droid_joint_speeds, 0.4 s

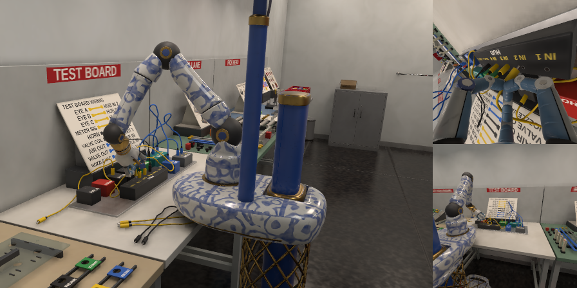R joints -1 36 25 121 -66 67 37, 444 -31 112, 10 -70 -71, 81 47 -35, 1, tips 0 -8 133, 7 2 129, -4 8 135. Torso joints 588. Base. Camera -313 1241 597, 30 -92 -25, -94 -33 5

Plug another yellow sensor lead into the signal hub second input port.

[-0.04, 0.09, -0.05, -0.06, -0.07, 0.01, 0.06, 1.00, 0.000, 0.000, 0.000, 0.000, 0.000, 0.000, 0.000, 0.000, 0.000, 0.000, 0.000, 0.000, 0.000]
